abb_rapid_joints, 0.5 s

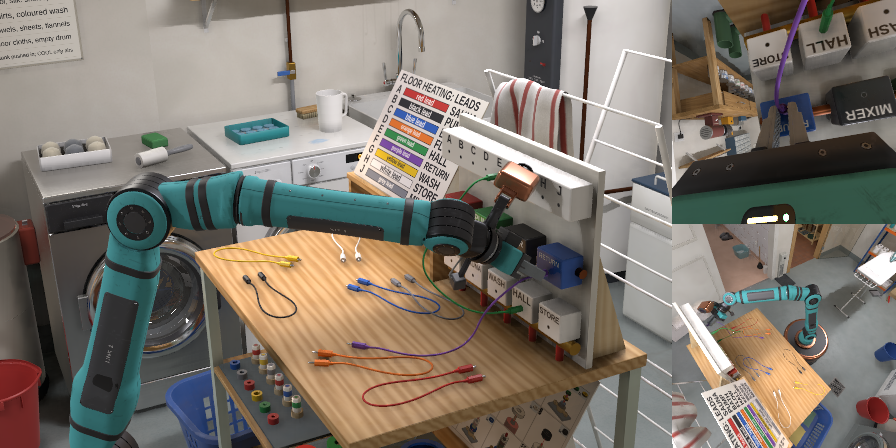R joints 42 12 85 43 40 -55, 777 -512 199, 81 -14 -57, 17 99 0, 13. Camera -379 -1627 932, 50 78 -37, 83 -56 -4
MoveAbsJ [41.9,11.9,85.2,42.7,40.1,-54.8], vmax, fine, tool0;
g_MoveTo 12.7;

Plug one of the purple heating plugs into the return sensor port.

MoveAbsJ [41.4,12.8,84.3,42.8,39.6,-54.6], vmax, fine, tool0;
g_MoveTo 0.3;
